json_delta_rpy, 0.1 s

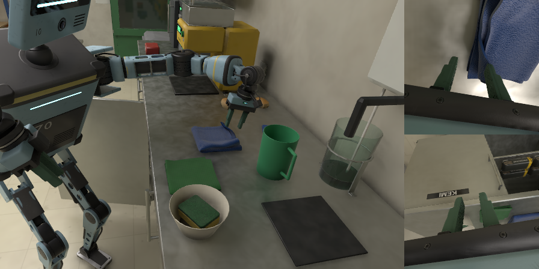R 424 -184 130, 29 37 -89, -78 62 0, 26. L 584 456 50, -14 -16 -98, -70 -68 21, 46. Camera 944 -434 568, -42 75 -52, 85 53 8

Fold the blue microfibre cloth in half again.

{"right": {"position": {"x": 0.0, "y": -0.1, "z": 0.0}}, "left": {"position": {"x": -0.5, "y": -0.3, "z": -7.5}}}
